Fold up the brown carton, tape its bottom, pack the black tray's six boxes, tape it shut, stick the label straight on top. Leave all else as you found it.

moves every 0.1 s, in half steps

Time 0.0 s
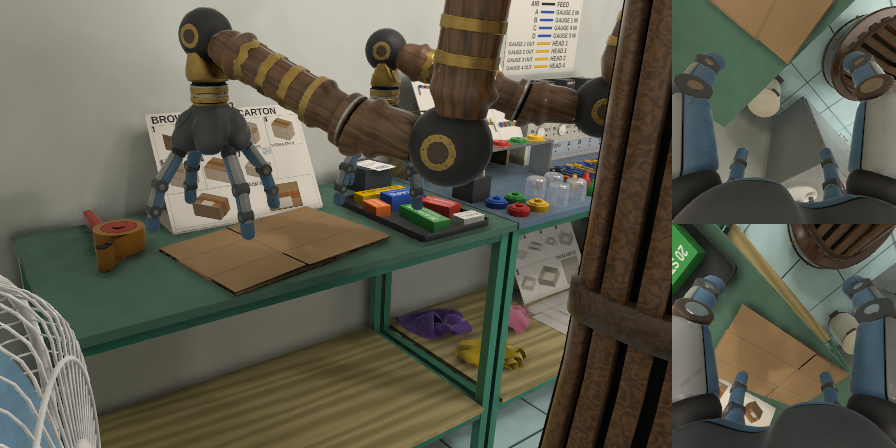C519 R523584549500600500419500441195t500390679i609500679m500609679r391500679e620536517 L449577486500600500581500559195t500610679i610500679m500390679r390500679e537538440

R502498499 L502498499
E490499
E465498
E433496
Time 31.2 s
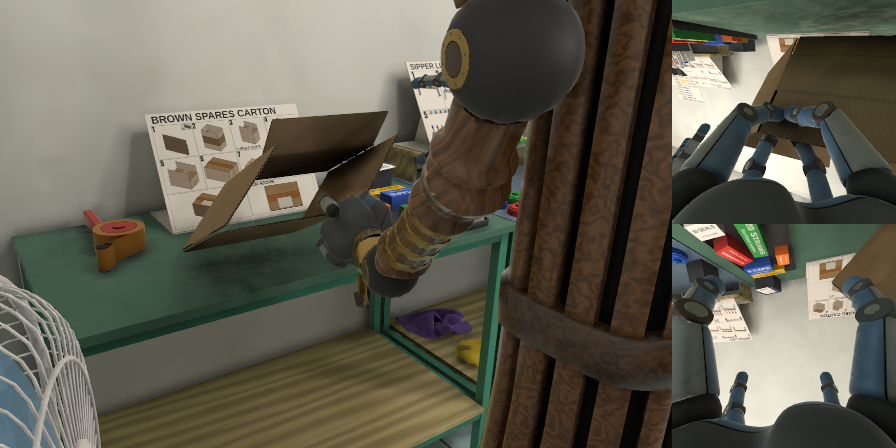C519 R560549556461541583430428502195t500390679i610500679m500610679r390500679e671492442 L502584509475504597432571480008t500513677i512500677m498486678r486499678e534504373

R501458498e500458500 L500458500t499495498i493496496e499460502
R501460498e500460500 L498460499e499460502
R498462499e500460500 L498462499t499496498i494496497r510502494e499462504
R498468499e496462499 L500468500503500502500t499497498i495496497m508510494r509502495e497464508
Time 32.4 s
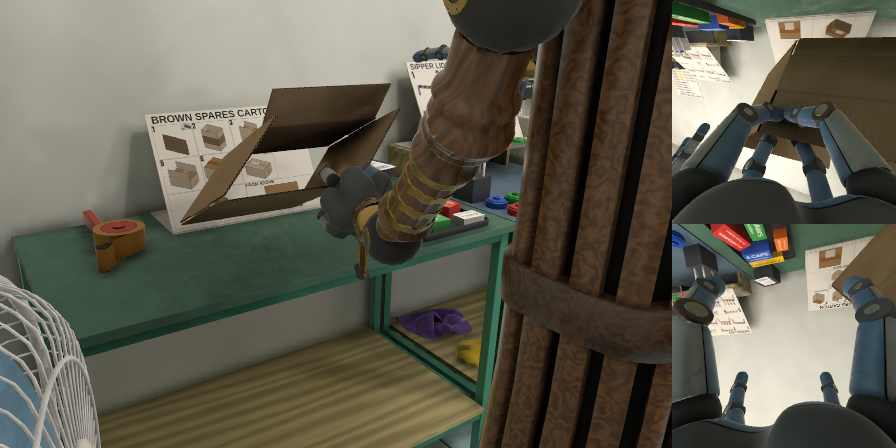C519 R560537555461541583430428502195t500390679i610500679m500610679r390500679e670478442 L502572509475503597432571480008t500513677i512500677m498486678r486499678e533492374

Lt499497498i495496497m508511493r510502494 B514513510
Lt499497498m507510494r509502494 B525524518
Lt499498499i496496498r509502495 B532531523
L483504503t499497499 B534533524
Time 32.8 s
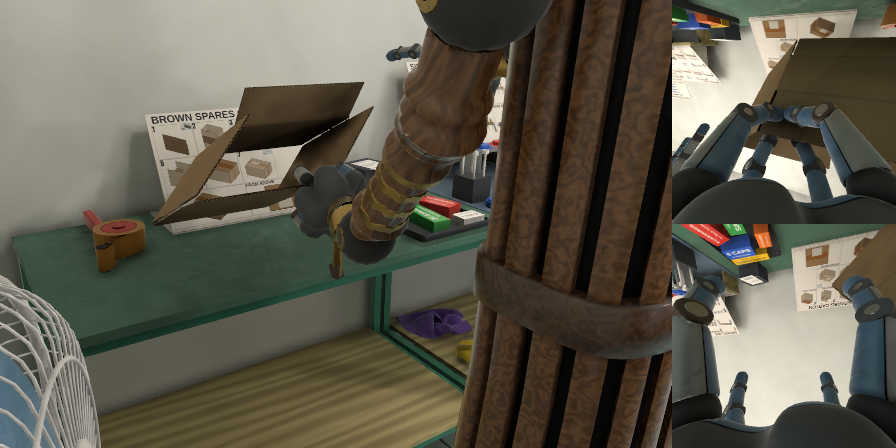C519 R542537557457540581430428498195t500390679i610500679m500610679r390500679e656479450 L486572508470503595433571477008t500513677i512500677m498486678r486499677e523492375

Lt499496498i494496497m508512493r511502494 B531529521
Lt499497498 B522520516
Lt499497498i495496497m507511493r510502494 B510509508
Lt499497499m507510494
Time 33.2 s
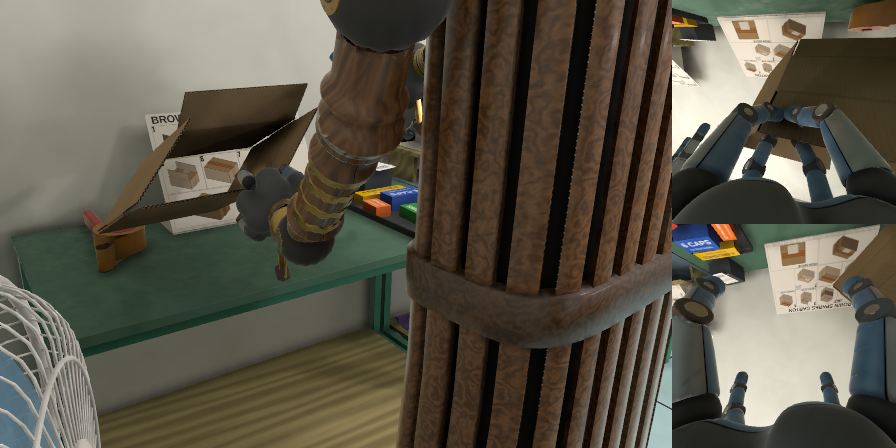C519 R519537559454541579430429496195t500390679i610500679m500610679r390500679e642478457 L465573507466503594435571474008t500513677i512500677m498486678r487499677e512491376

Lt499497499m507511493r510502494
Lt499496498i494496497m508512493r511502493
Lt499497498
Lt499497499i495496498m507511494r510502494
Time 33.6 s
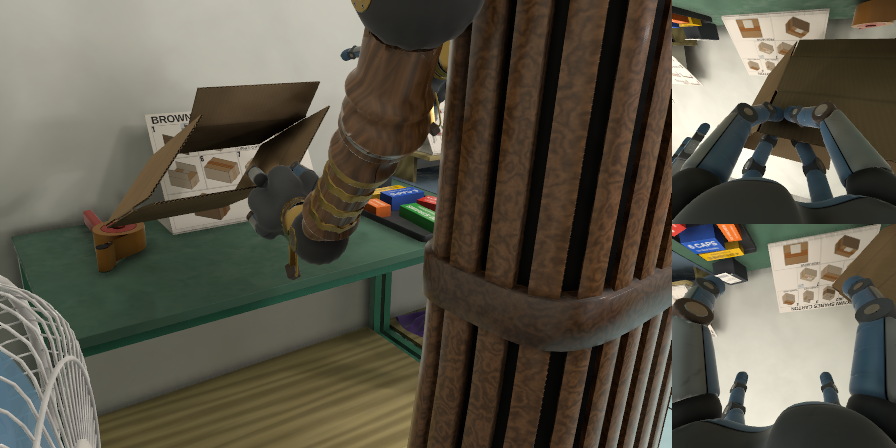C519 R524537558453540579431428495195t500390679i610500679m500610679r390500679e643478457 L470572506466503594434570474008t500513677i512500677m498486678r487499677e513492376

L489502501500500500500t499497499
Lt499497498i495496497
L504498498t499497498
Lt499498499i496497498m507510494r509502495
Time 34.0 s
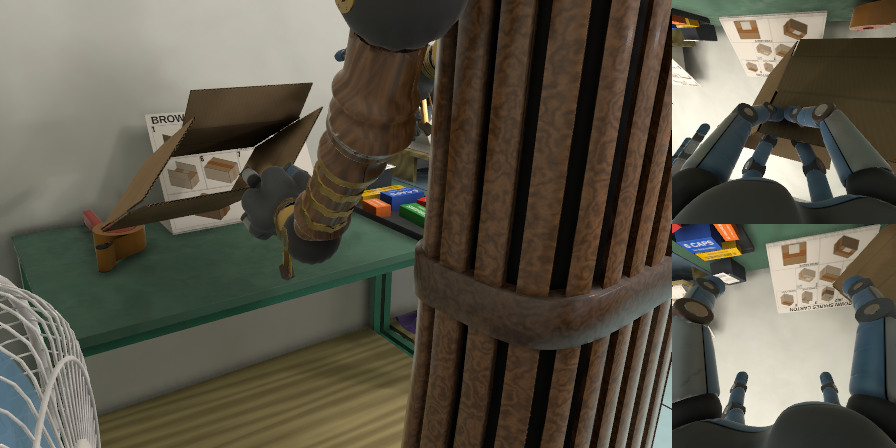C519 R521537559453541579430429495195t500390679i610500679m500610679r390500679e642478457 L467572507466503594434571474008t500513677i512500677m498486678r487499677e513491376

Rt500502500i498500500m500497500r502500500 Lt499498499r510502494
R499502507494500501500t500508500i492500500m500492500r508500500 L503496500497500497500t499497499i495496497m507511493
R495506516488500503500t500512500i488500500m500488500r512500500 L504494501492502494500t499497498
R494510526478498505500t500511500i489500500m500489500r511500500 L507490501486502492500t499497499
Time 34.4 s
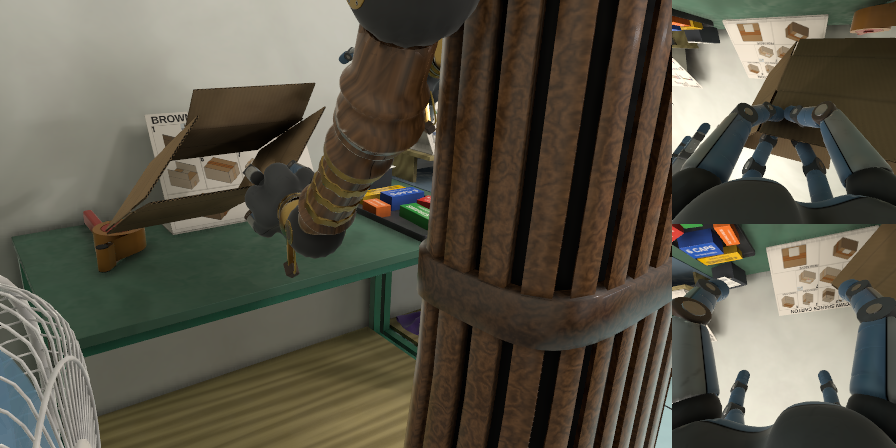C519 R522537560453543577431428498190t500395679i604500679m500605679r396500679e643479460 L469572507466506594436571472008t500513677i512500677m498486678r487499677e514490373

R494512536469498506500t500508500i489500500m500489500r511500500 L513486500482502488500t499497499
R493512541465498505500t500505500i489500500m500489500r511500500 L517484501478502485500t499497498r511501493
R495514542462498506500t500505500i489500500m500489500r511500500 L518484499475504483500t499497498
R495516542462498506500t500506500i489500500m500489500r511500500 L518482499475504483500t499497499i495496498r510501494
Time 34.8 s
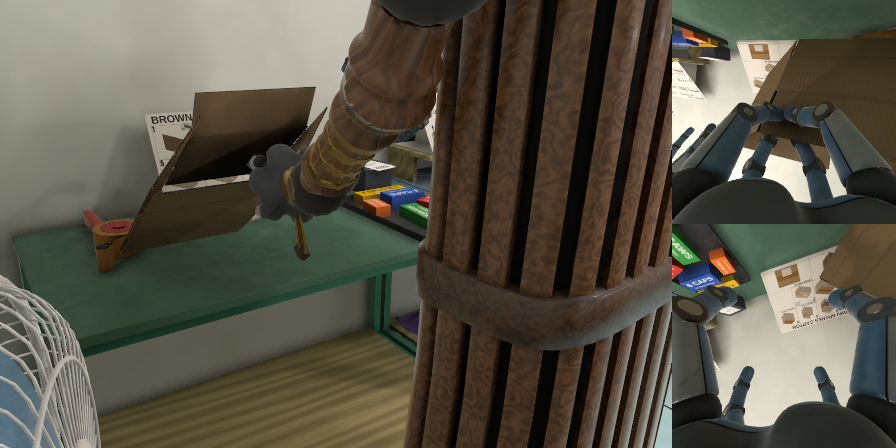C519 R521541569449559563435426517162t500407679i589500679m500589679r412500679e647480478 L472570507471527592444573460008t500513677i512500677m498486678r487499677e516486364

R492518545462498506500t500507500i489500500m500489500r511500500 L516480503474504484500t499497499r511502494
R490518548459498506500t500508500i489500500m500489500r511500500 L515478507474502482500t499496498i493496497m508513492r512502493
R489520552459496503500t500508500i489500500m500488500r511500500 L514476511474502482500t498496497
R485522560461492494500t500509500i489500500m500488500r511500500e468506600 L513468526469502481500t498497498i495496497m507511493r510502494
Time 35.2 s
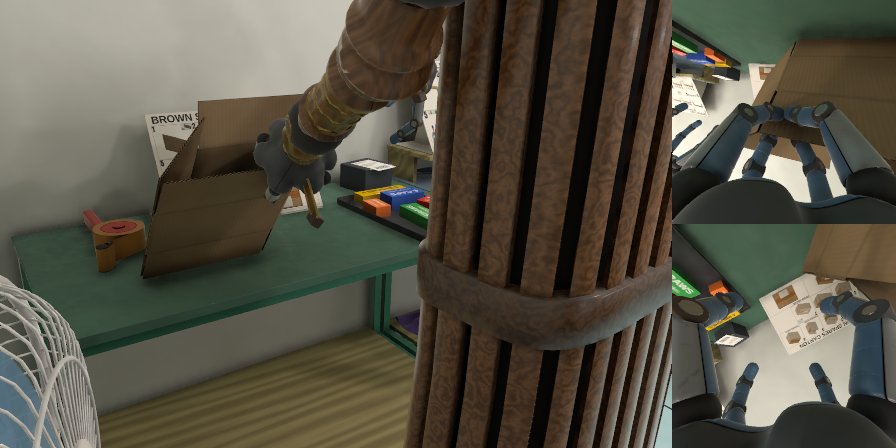C519 R519547579446573542437432538140t500416679i576500679m500576679r424500679e647480500 L477566508478550584454570446008t500514677i512500677m498486678r487499677e515484359

R481522562466488488500t500509500i488500500m500488500r512500500e437524575 L512462536468502479500t499497498m507510494
R480518551477484484500t500509500i488500500m500488500r512500500e423534548 L508466535474502482500t499497499m507511494
R483516540487484482500t500509500i488500500m500488500r512500500e421534531 L505474529480502487500t499496498i494496496m507512493r511501493
R485514534491486480500t500510500i488500500m500488500r512500500e427526536 L503476525483500489500t499496498i493496496
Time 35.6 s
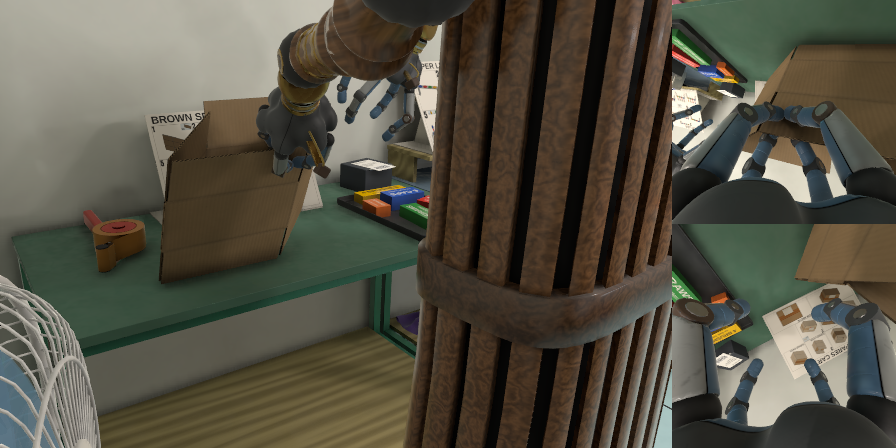C519 R515552591451585520426448542115t500427679i562500679m500562679r438500679e631486513 L479560515487569571462563432008t500514677i513500677m499486678r487499677e513488366

R485512532492488481500t500511500i487500500m500488500r513500500e436514551 L506474525483500489500t499496498
R485512532492488481500t500512500i487500500m500487500r513500500 L504474527482500488500t499496498r510502494
R488512531495488481500t500512500i487500500m500487500r513500500 L505474529482500488500t499496498
R488512531497488482500t500512500i487500500m500487500r513500500e452492559 L505474529482500488500t499496498
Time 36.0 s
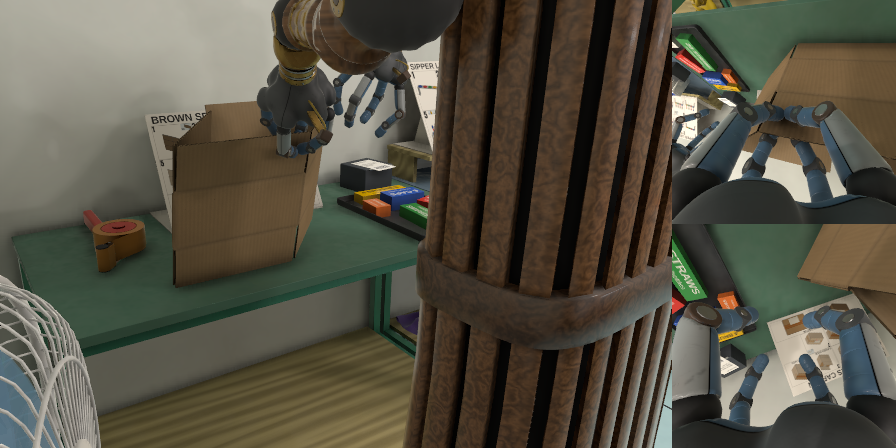C519 R512555598461592510416460537090t500439679i549500679m500549679r451500679e619487526 L480555520493578562468557425008t500514677i513500677m499486678r487499677e510493377

R489512530495488483500t500513500i494500500m500494500r506500500e452492554 L503474531478500485500t499496498
R488510524496490486500t500513500i494500500m500494500r506500500e462488551 L501472534472502480500t499496498i494496497
R490504515498492490500t500513500e476486542 L494474536465502477500t499496498
R495500506t500504498i491500497m500491497r509500497 L489480532463500476500t499496498
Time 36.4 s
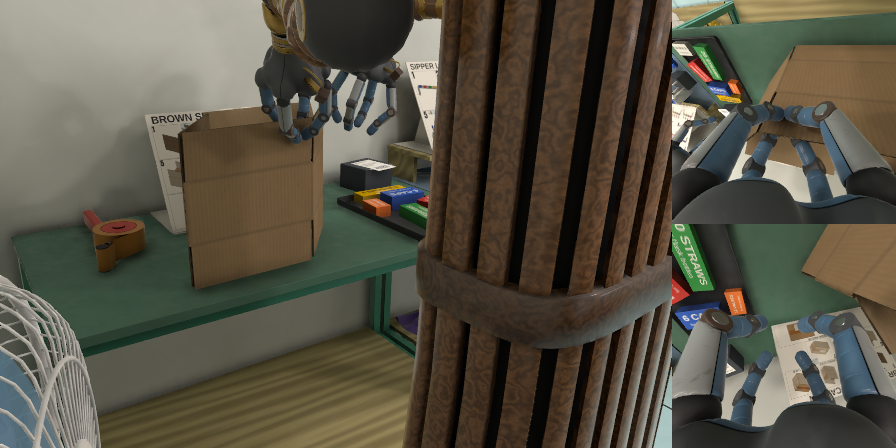C519 R510558604472596503409472531065t500455679i540500679m500540679r460500679e611484537 L481550527504589546474546415008t500514677i513500677m499486678r487499677e501498397

R498498499501500498500t500502500i499500500m500499500r501500500 L487486526465500477500t499496498
Rt500503500 L485490519466502478500t499496498i494495497m506511494
Ri503500501m500503501r497500501 L487496513469502481500t499496498
Rt500503500 L492506507478500485500t499497498r509502495
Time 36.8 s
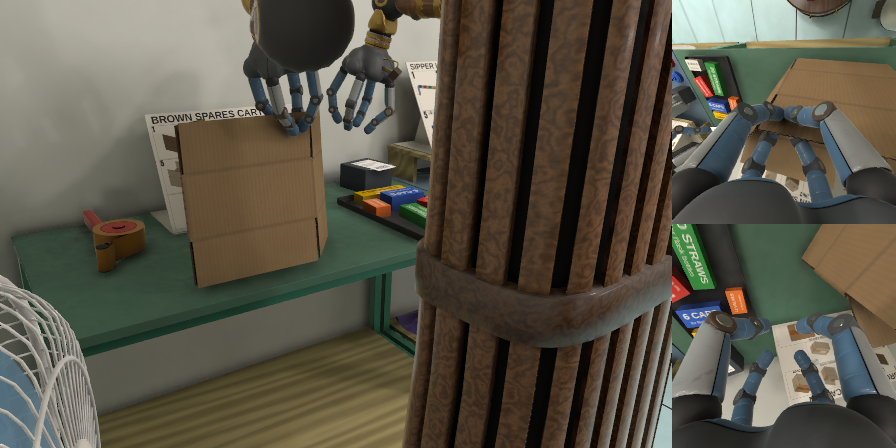C519 R510558605473596503408474530056t500461679i537500679m500537679r463500679e610484538 L479548532521596519481523405007t500513677i513500677m500487677r488499676e489500419

L498514499486500492500t499497498m505510494
L502518491t499497499r508502496
L503518490498500499500t499497498i493495496
L503514493t499496498
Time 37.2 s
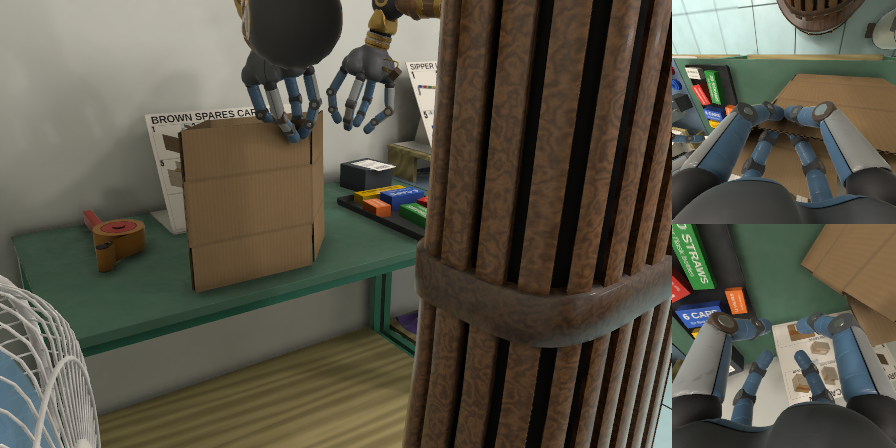C519 R510558605473596503408474530056t500462679i538500679m500538679r462500679e611484537 L480552531525596513482518403007t500514678i513500677m500487677r488499676e487499422

L502508494t499496498i494495497m504509495r507502496
Lt499497498
Lt499497498
Lt499497498r506502496
Lt499496498i493495496
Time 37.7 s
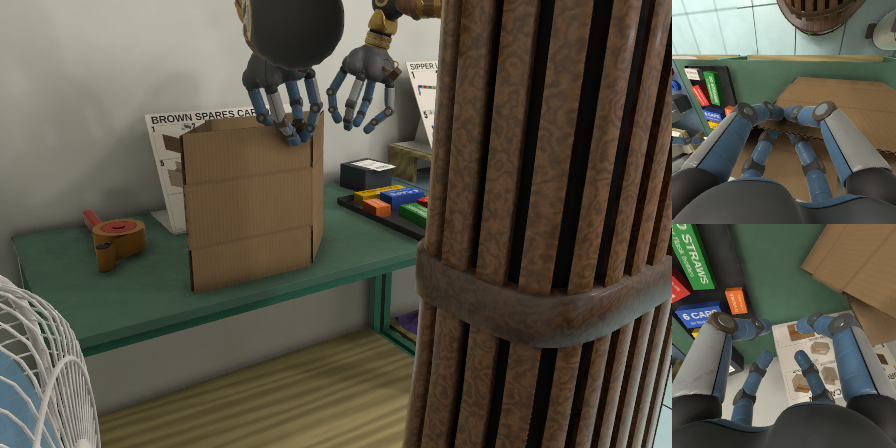C519 R510558605473596503408474530056t500462679i538500679m500538679r462500679e610484538 L480553531525596513482518403007t500514677i513500677m500488677r488499676e488500421

Lt499496498i492495495r507502496
Lt499495498i491495495m504510494r508502496
R498496496 Lt499495498
Lt499495497
Lt499496498i493495496r507502496
Lt499497498m504509495r506502496
Lt499497498m504508495
Lt499497498i494495496r505502497
R498498496 Lt499496498i493495496r506502497
R497496495502500501500 Lt499495497i491495495m504510494r508502496
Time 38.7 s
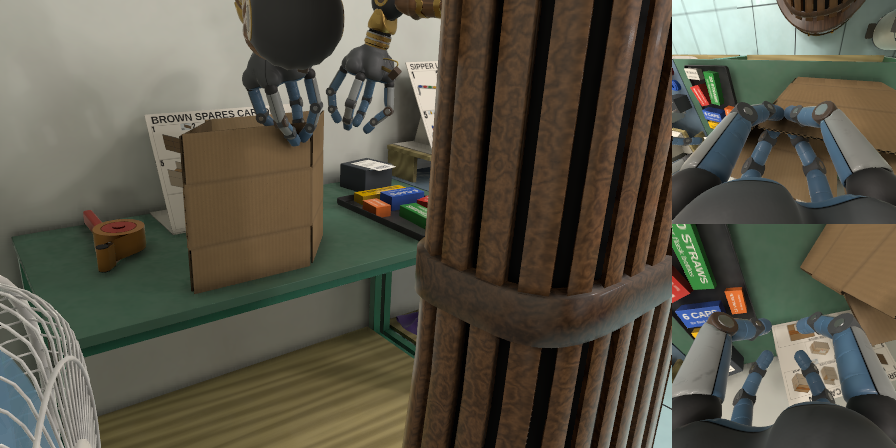C519 R509558604473596503408474530056t500462679i538500679m500538679r462500679e610484538 L480553531525596513482518403007t500514677i513500677m500487677r488499676e488500421

R497496495 Lt499494497i490495494m504511493r509502495
R495496493502500501500 Lm504511494
R491496492502502504500
R489496491503502505500
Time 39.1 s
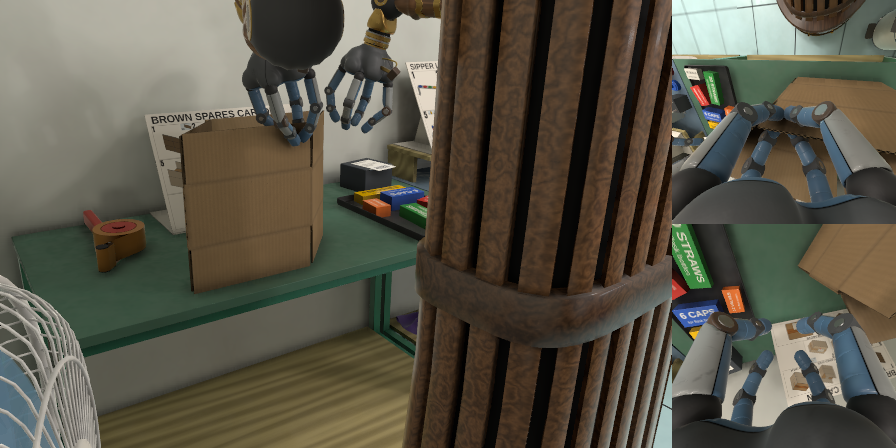C519 R508557604471596504409471530056t500462679i538500679m500538679r462500679e610485536 L480553531525596513482518403006t500513677i513500677m500488677r489499676e488500421

R486494489503502505500e502502494
R484494487503502505500e503502497 Li491495495m504510494r508502496
R483492489505502507500e502504491
R480490487505502509500e500506487
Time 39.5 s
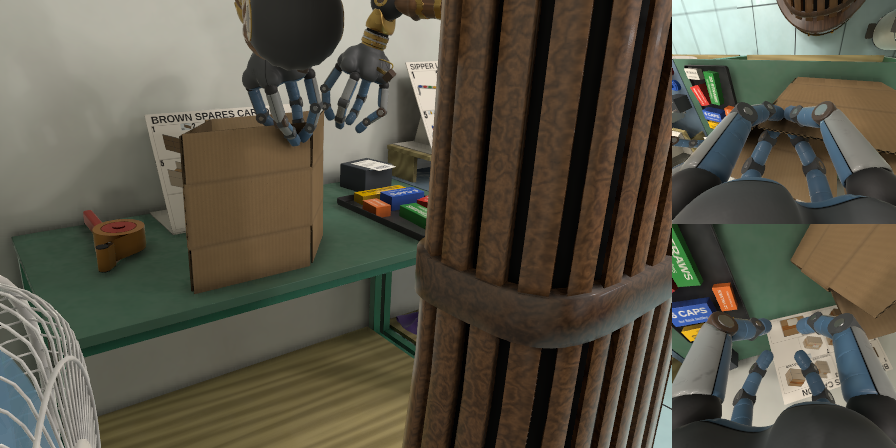C519 R504556602467594507411466531056t500462679i538500679m500538679r462500679e611486534 L480553531525596513482518403006t500513677i513500677m500487677r488499676e488500421

R480490487504502511500e501506486 Lt500495497r507503496
R478490485504502511500e500506484
R478488482505504509500e498508483 Lt500496498m504509495r506503497
R478488482505504509500e499508482
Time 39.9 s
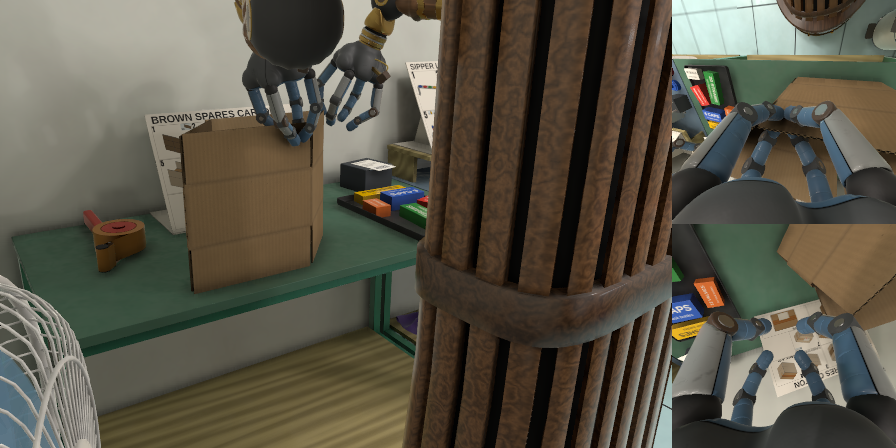C519 R500555600461591511414459531056t500462679i538500679m500538679r462500679e612488530 L480553531525596513482518403006t500514677i513500677m500487677r488499676e488499421

R479488481504504511500e499508482
R481488479502504510500
R482490481502504510500 Li492495496m503509495
R486494479501504508500
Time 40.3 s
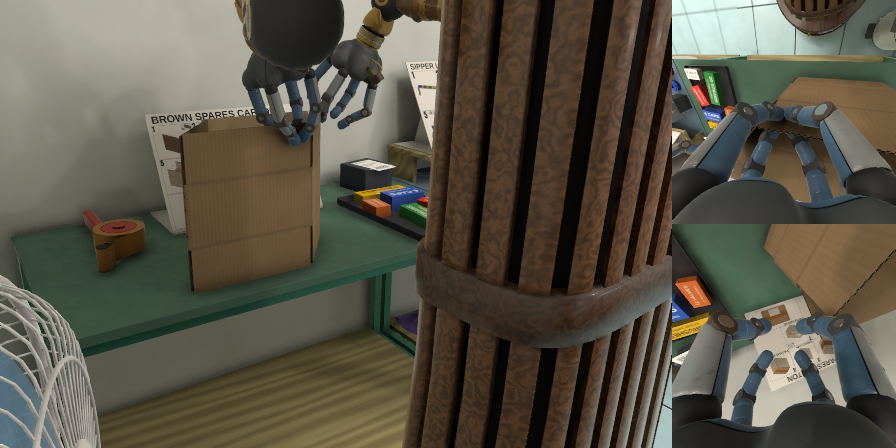C519 R495552596454587515419452533056t500462679i537500679m500538679r462500679e612490524 L480553531525596513482518403007t500514677i513500677m500487677r488499676e488499421

R491498480499504507500 Lr505503497
R493500479499504507500 Lm503508496
R498504478499504504500 Li493495496
R503508477497504503500e497508475 Lt500496498
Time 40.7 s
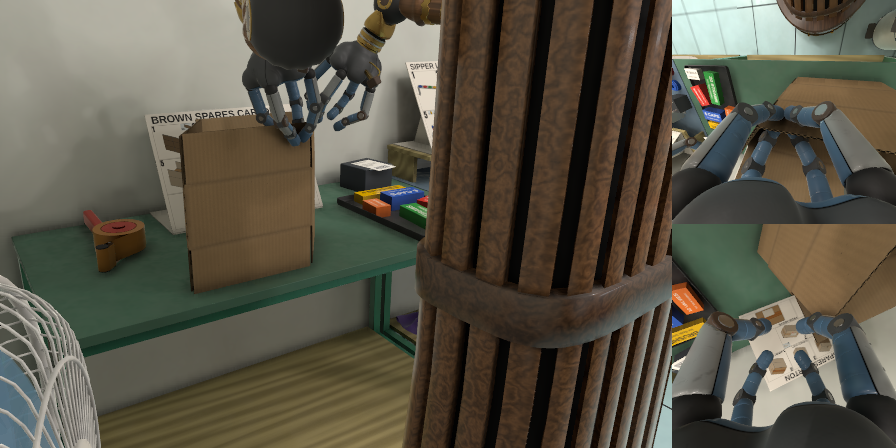C519 R494552593450585516422448536056t500462679i537500679m500538679r462500679e613491519 L480553531525596513482518403007t500514677i513500677m500487677r488499676e488499421

R506512477496504502500e496510473
R509516476494506501500e496508476
R512518476493506499500e494508475 Lm503507496r504503498
R513520474493504499500e494508475
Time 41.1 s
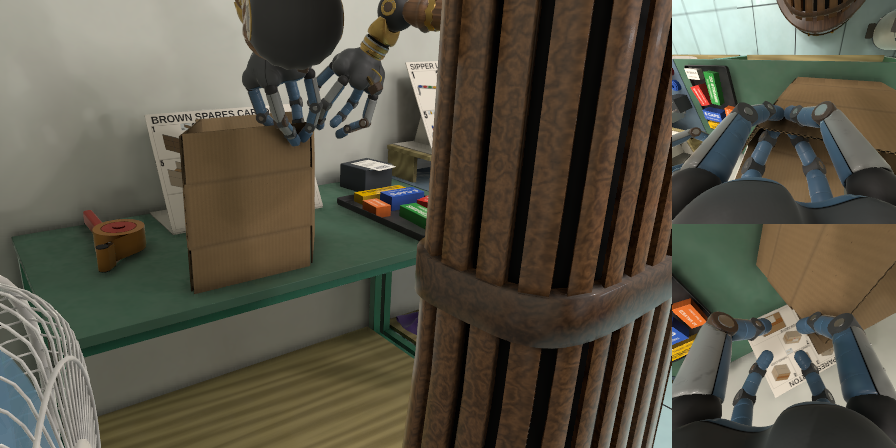C519 R495556587450585515425449541056t500462679i538500679m500538679r462500679e613493513 L480553531525596513482518403007t500514678i513500677m500487677r488499676e487499421

R514522473491504498500e494508475
R514522473491504498500e492508475 Lt500497498
R511520473491504498500e490508474
R508520473491506498500e488508473
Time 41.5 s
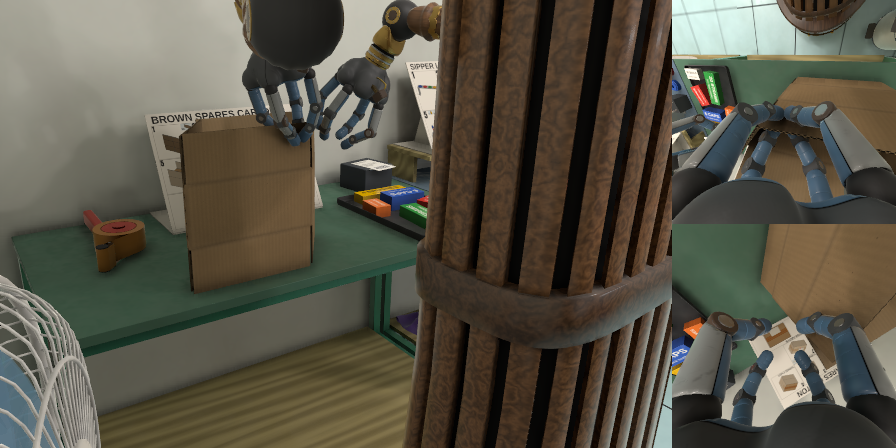C519 R498561582451586511426452547056t500462679i538500679m500538679r462500679e613494507 L480553531525596513482518403007t500514677i513500677m500487677r488499676e487500422

R507518472491506498500e486508473 Lt500496498i492495495m503508496
R505518471493504499500e486508473 Lt500495498i491495495m503509495r505503497
R504516473493504499500e486508473
R503514474491504498500e482508475 Li492495495
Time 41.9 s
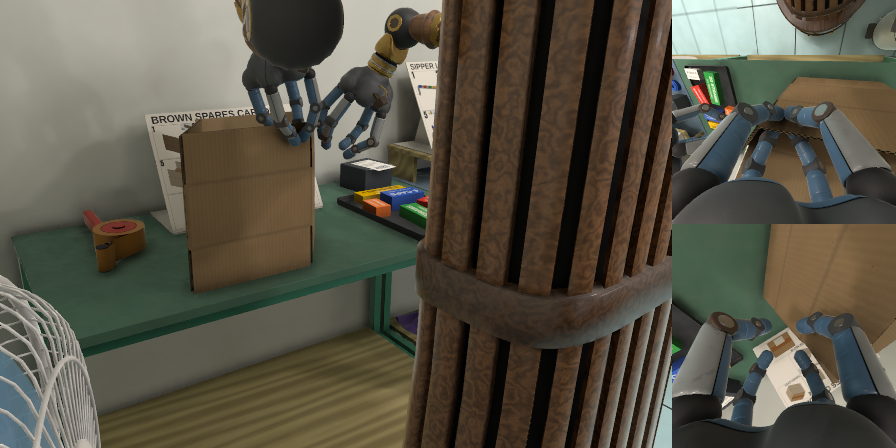C519 R500566576451587508428455553056t500462679i538500679m500538679r462500679e611496501 L480553531525596513482518403006t500513678i513500677m500487677r488499676e487500422

R501514473491504498500e480506474 Lt500496498i493495496m503508496r504504498
R497512475493506499500e482506475 Lt500497498m503507496
R496510476492506501500e480508477 Li494495497r503504499
R493508477492504501500e478508477 Lm503506497
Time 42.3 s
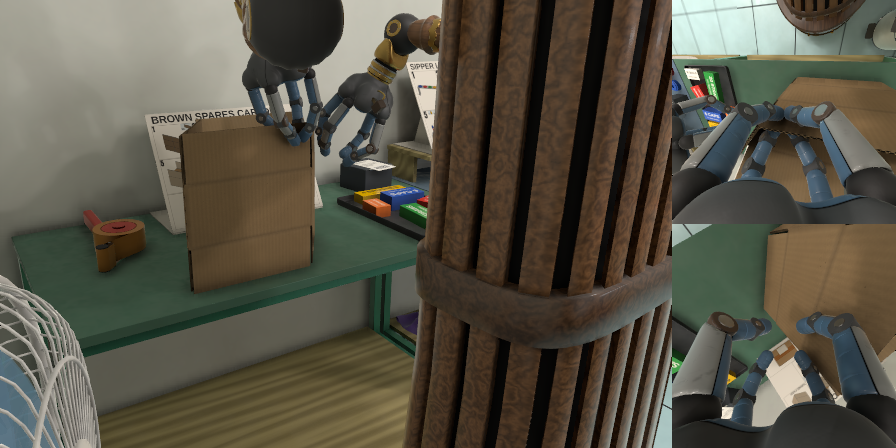C519 R499569571451587504430459559056t500462679i538500679m500538679r462500679e608497496 L480553531525596513482518403007t500514678i513500677m500487677r488499677e487500422

R492506478493504502500e476506478
R491504482493506502500e475504480
R490502484493506502500e475506483
R487500484494504501500e474506484
